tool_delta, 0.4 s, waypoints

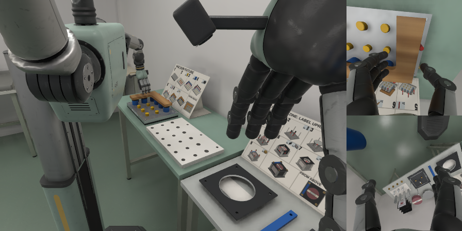R 96 122 144, 0 100 0, -1 0 100, 126, tips 0 -75 145, 23 74 147, 0 74 147, -23 74 147. L -210 509 1433, 8 100 1, -50 3 86, 72, tips 0 46 145, 23 -44 147, 0 -44 147, -23 -43 147. Base. Camera 622, 0 45 89, 100 -1 0

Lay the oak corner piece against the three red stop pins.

R500499500500500500500 L521463434497507500501t500500500i500500500m500500500r500500500 B500500500
